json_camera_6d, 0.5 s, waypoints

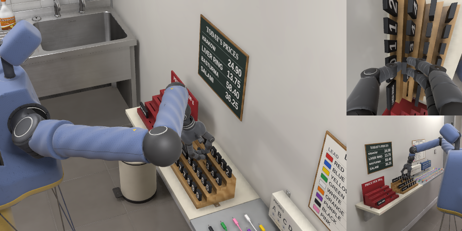R 131 156 2035, 38 66 65, -84 53 -5, 7, tips 0 -15 175, 15 15 178, -15 14 178. Base. Camera 1449, 1 -82 -58
{"arm": {"position": [0.131, 0.156, 2.035], "rotation": [0.380, 0.533, -0.756, -0.845, 0.533, -0.049], "gripper": 0.007, "thumb": [0.000, -0.015, 0.175], "index": [0.015, 0.015, 0.178], "middle": [-0.015, 0.014, 0.178]}, "base": [0.000, 0.000, 0.000]}

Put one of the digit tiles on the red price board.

{"arm": {"position": [0.085, 0.077, 2.061], "rotation": [0.382, 0.526, -0.760, -0.844, 0.534, -0.055], "gripper": 0.000, "thumb": [0.000, -0.004, 0.170], "index": [0.015, 0.005, 0.174], "middle": [-0.015, 0.004, 0.173]}, "base": [0.000, 0.001, 0.000]}
